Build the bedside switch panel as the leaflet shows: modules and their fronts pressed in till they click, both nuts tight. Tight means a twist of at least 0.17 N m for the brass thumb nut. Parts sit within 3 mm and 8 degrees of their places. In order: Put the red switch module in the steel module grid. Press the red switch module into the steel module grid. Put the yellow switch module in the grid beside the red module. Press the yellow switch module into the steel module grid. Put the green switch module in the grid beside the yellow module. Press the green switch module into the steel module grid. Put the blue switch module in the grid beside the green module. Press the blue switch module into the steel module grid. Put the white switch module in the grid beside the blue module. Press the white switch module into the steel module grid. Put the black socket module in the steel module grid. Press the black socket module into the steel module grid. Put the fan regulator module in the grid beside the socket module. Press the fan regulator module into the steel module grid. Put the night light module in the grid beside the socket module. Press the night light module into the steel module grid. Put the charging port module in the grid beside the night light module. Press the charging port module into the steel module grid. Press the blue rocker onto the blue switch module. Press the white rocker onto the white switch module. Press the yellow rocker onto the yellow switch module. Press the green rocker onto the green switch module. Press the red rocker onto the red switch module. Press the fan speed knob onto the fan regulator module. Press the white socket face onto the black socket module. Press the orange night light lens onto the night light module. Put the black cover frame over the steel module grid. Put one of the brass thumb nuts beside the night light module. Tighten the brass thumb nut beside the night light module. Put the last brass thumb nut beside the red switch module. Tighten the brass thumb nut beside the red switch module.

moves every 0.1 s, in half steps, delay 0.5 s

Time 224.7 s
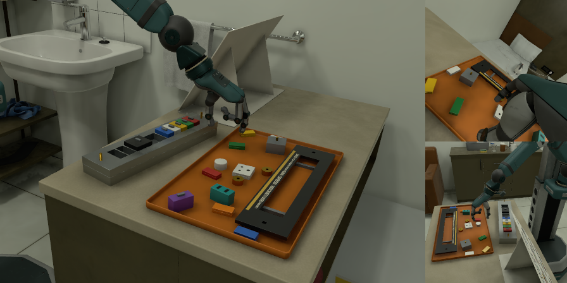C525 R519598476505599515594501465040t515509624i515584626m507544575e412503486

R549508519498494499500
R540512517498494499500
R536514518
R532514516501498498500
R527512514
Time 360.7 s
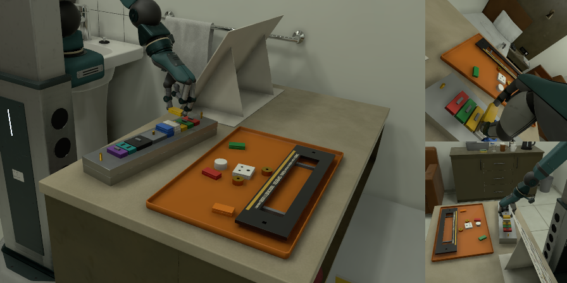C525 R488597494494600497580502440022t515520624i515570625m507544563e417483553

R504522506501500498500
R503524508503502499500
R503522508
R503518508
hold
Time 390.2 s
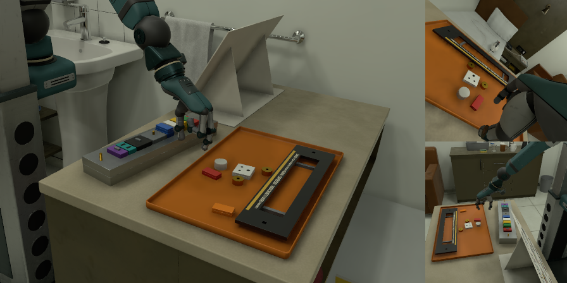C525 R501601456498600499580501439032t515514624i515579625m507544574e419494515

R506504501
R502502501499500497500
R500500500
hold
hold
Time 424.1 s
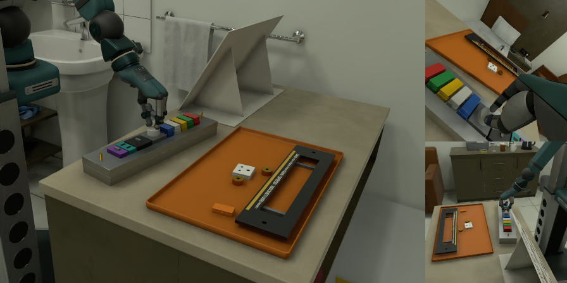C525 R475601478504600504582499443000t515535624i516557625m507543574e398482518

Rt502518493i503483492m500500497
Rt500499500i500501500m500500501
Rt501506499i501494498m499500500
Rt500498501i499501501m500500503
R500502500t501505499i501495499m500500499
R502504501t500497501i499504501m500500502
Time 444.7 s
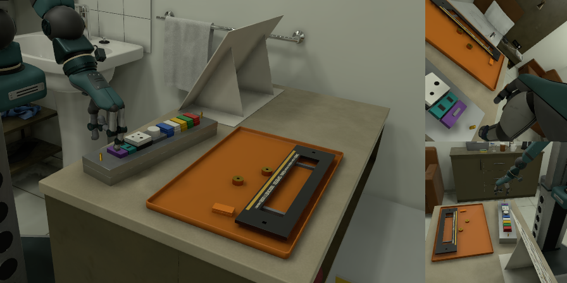C525 R455597444495600495579501439032t515514624i515580626m506543574e387481503

hold
hold
hold
hold
R504500502t500503500i500497500
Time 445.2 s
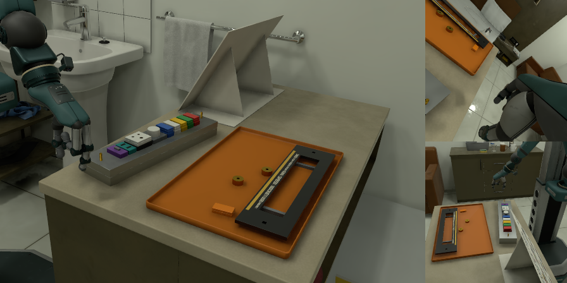C525 R444597422495600496579501439032t515514624i515580626m506543574e376481482

R508502501t501507499i501492499m500500497
R515502500500498500500t500501500i500499500m500501500
R524502499500496500500t500498500m500500501
R535502500500496500500
R541504500501496498500
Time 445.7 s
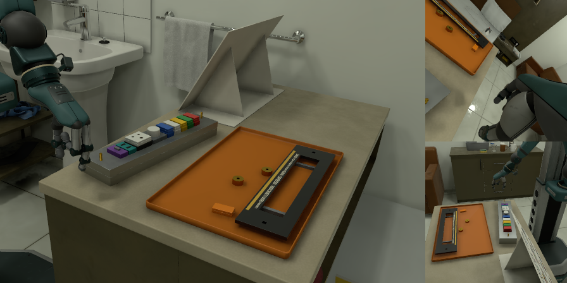C525 R444597422495600496579501439032t515514624i515580626m506543574e376481481

R548504499501496498500
R555502499501494498500
R562502498500492500500
R566504498498492499500
R569506501499492497500
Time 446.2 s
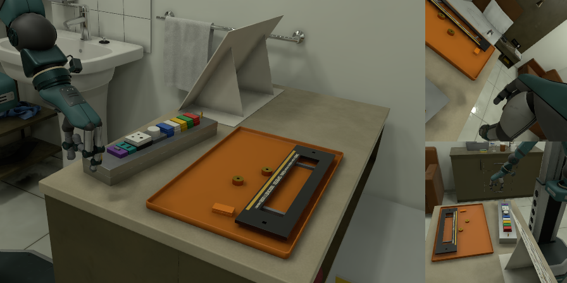C525 R450597422495600496581501441030t515516624i515578626m506543574e379482480

R573504503499492497500
R575504502501492498500
R575508502500492500500
R573510503498490499500
R571510502496490498500
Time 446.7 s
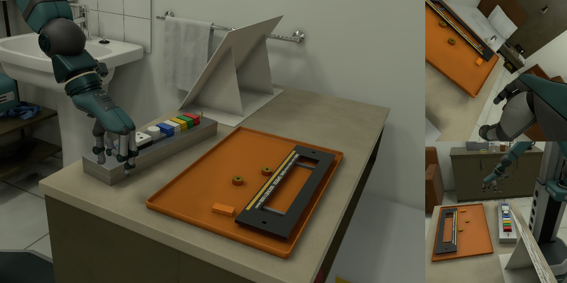C525 R466598422496600496584501446031t515515624i515578626m506543574e387486476

R568512499498492499500
R565514495498492499500
R562516496498492499500
R562518498498492499500
R558518496498492499500
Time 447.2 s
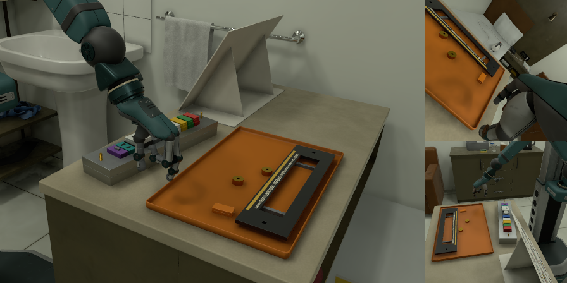C525 R485600422496600495588501453031t515515624i515578626m506543574e398494473

R554516495496492498500
R548512494496494498500
R543510496498494499500
R536508498
R529508499498496499500
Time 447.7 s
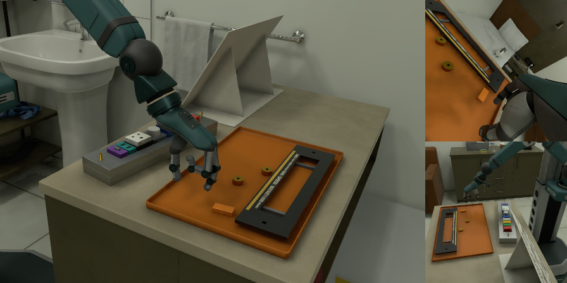C525 R502604421496600493592501460031t515515624i515578626m506543574e409504470

R518506499
R509504499
hold
hold
hold
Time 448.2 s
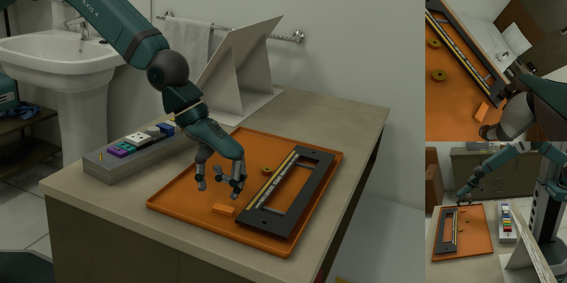C525 R514608419496600491593500464031t515515624i515578626m506543574e417514468

hold
R497504501
R497508503
R497510503
R497510501
R497510501
R499510502
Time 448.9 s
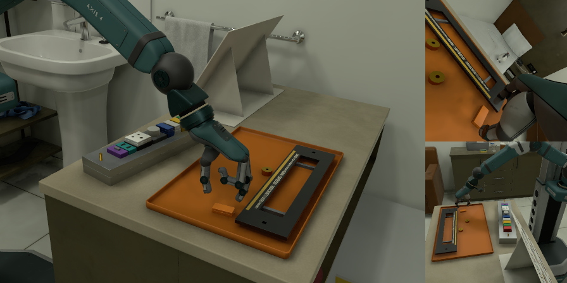C525 R515608419497599490594500465031t515515624i515578626m506543574e419516467

R501512503
R500512500
R500510500
R500508500
hold
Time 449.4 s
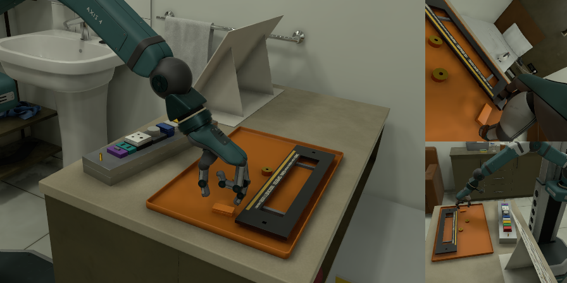C525 R515611420497599490594500465031t515515624i515578626m506543574e419517467

R501502498
R501502498
R500504500
hold
R499502502
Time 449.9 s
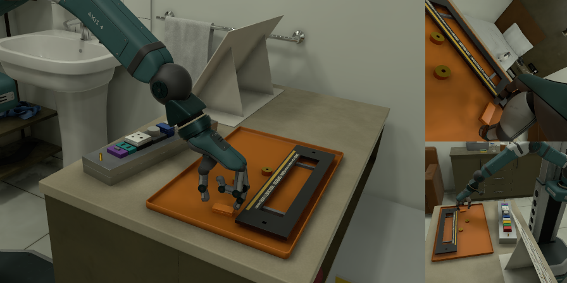C525 R515614420497599491594500465031t515515624i515578626m506543574e420518467

R497502501
R497504501
R498504499
R498506499
R497504501
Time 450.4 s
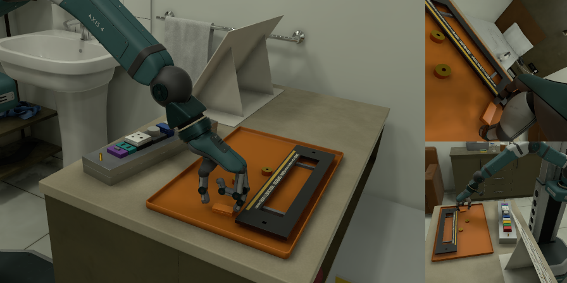C525 R515614420497599491594500465031t515515624i515578626m506543574e420519467

hold
R499502502
R502504501
R502504501
R500504500
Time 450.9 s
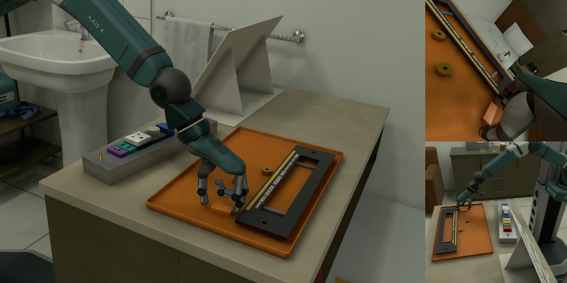C525 R514615420497599490594500465031t515515624i515578626m506543574e420519467

hold
R498504499
R498506499
R500500500
hold
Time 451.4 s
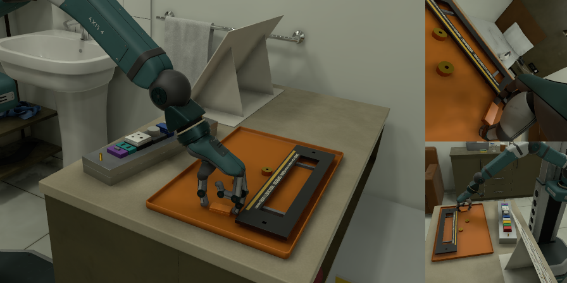C525 R514616420497599491594500465031t515515624i515578626m506543574e420519467

hold
R498500499
hold
hold
Rt500504500i500496499
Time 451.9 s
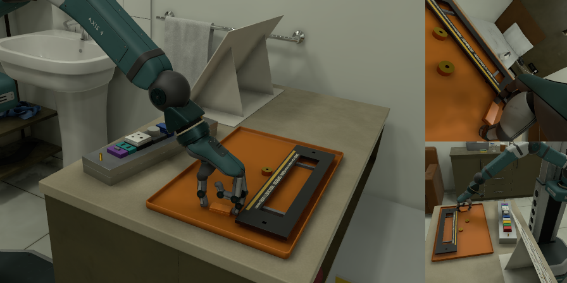C525 R514617420497599490594499465031t515515624i515578626m506543574e420519467

Rt500505500i500494499
Rt500505500i500495500
Rt500504500i500497500
Rt500499500i500501500
Rt501506499i501493499m500500499
Rt501515497i502484497m500500497
Rt502523494i503478494
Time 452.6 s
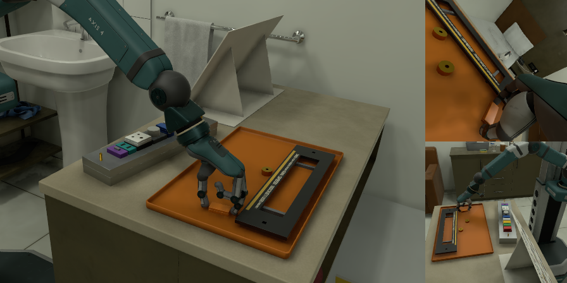C525 R514617420497599490594500465026t515518624i515575625m506543574e420519467

Rm500500497
Rt502523494i502478494m500500497
Rm500500497
Rm500500497
hold
Rm500500497
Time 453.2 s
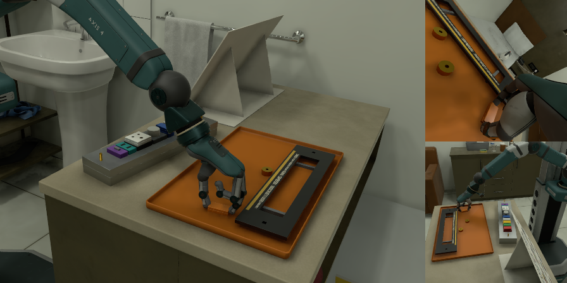C525 R514617420497599490594500465022t515521624i516571625m506543572e420519467

R500494500
R499490502m500500497
R499480502
R498472499
R499462497m500501499
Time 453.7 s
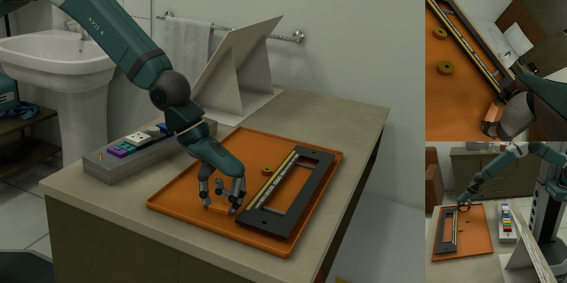C525 R514617420497599490594500465021t515521624i516571625m506543567e420519467

R499454497
R488450497
R472450495500502500500
R449458493500506500500
R429468494502508501500
